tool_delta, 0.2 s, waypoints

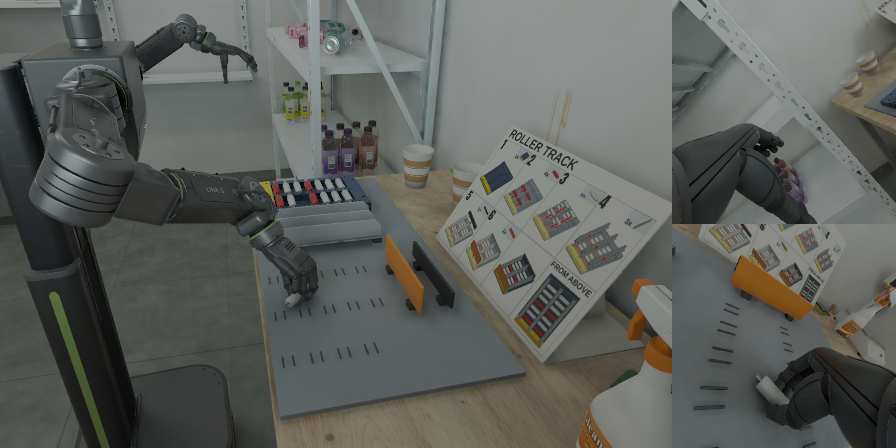R -68 517 716, 0 100 0, 92 0 -39, 16, tips 13 23 105, 20 52 106, 5 50 106, -8 34 56, -18 33 50. L -301 260 1517, 30 95 9, -91 31 -27, 81, tips 13 10 103, 18 -89 104, 3 -90 105, -11 -90 102, -24 -88 86. Base. Camera 541, 0 46 89, 100 0 0

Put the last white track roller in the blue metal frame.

R500500500500500500484t501512497i499492499m500498498r500500498l500500499 L500500500500500500500t500500500 B500500500
